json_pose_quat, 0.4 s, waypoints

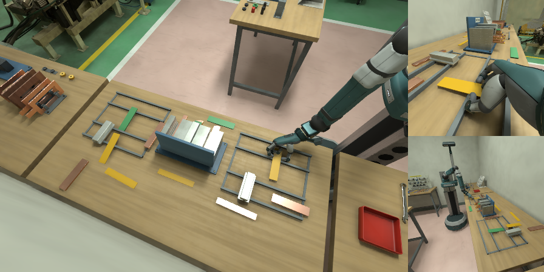R 478 445 13, -2 66 -75, 100 4 1, 18, tips 17 23 107, 17 69 108, 6 44 71. Base. Camera 648 893 842, 19 -46 -87, -93 -37 -1
{"arm": {"position": [0.478, 0.445, 0.013], "rotation": [0.252, -0.645, -0.676, -0.251], "gripper": 0.018, "thumb": [0.017, 0.023, 0.107], "index": [0.017, 0.069, 0.108], "middle": [0.006, 0.044, 0.071]}, "base": [0.000, 0.000, 0.000]}

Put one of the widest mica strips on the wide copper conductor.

{"arm": {"position": [0.495, 0.448, 0.064], "rotation": [0.246, -0.645, -0.678, -0.251], "gripper": 0.003, "thumb": [0.017, 0.026, 0.106], "index": [0.018, 0.064, 0.106], "middle": [0.006, 0.044, 0.066]}}
